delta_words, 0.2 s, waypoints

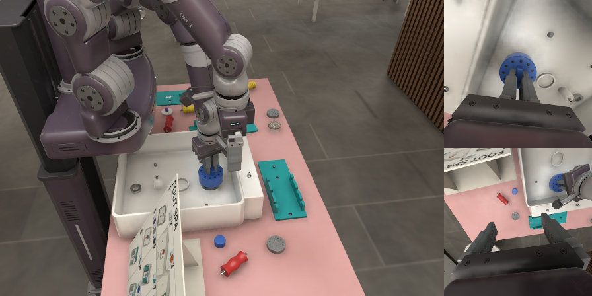R 20 524 596, 1 100 0, -13 0 99, 94. L -35 773 793, 0 100 0, -89 0 -45, 13. Base. Camera 1637, 0 66 75, 100 0 0

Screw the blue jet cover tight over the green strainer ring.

R right 0 tipaway 0 L left 1 down 5 tipaway 0 close 13 B500500500
